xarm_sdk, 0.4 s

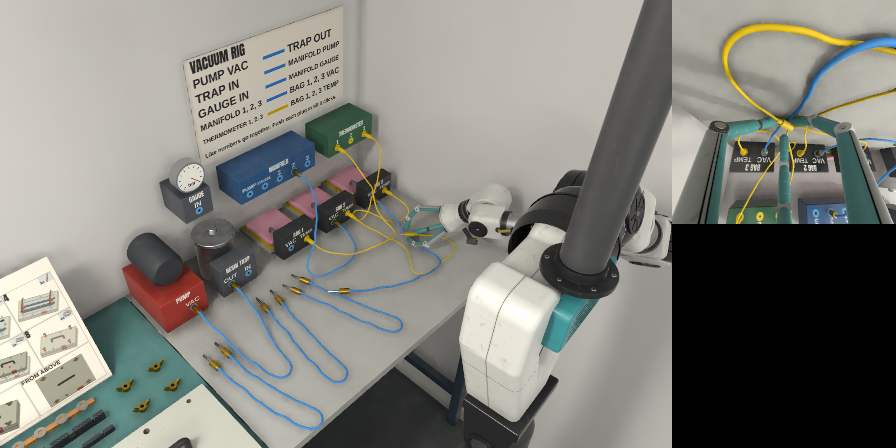R 533 -517 19, 72 7 -69, 26 90 36, 24, tips 0 -19 199, 16 9 200, -16 9 199. Base. Camera -149 555 1101, 51 -57 -64, -74 -67 0
arm.set_servo_cartesian([532.6, -516.7, 19.4, 152.8, 38.6, 146.3])
arm.set_gripper_position(117)
arm.move_thumb(0.0, -18.8, 199.4)
arm.move_index(15.9, 9.2, 200.1)
arm.move_middle(-15.6, 9.2, 199.1)
base.move(0.0, 0.0, 0.0)

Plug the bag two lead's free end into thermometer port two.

arm.set_servo_cartesian([534.5, -517.5, 16.7, 152.2, 38.6, 154.9])
arm.move_thumb(0.0, -18.0, 199.4)
arm.move_index(16.7, 9.8, 200.0)
arm.move_middle(-15.8, 9.4, 199.2)
